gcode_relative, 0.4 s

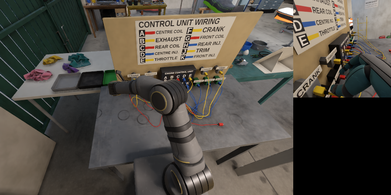R 594 123 200, 80 -5 -60, -6 -100 0, 19, tips 12 18 104, 13 62 106, 5 37 62. Base. Head -8 49. Camera 17 149 706, 65 -9 -75, -14 -99 0

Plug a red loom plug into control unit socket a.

G91 G1 X-50.8 Y-75.4 Z-17.8 A0.1 B-0.4 C-10.9 S18.8
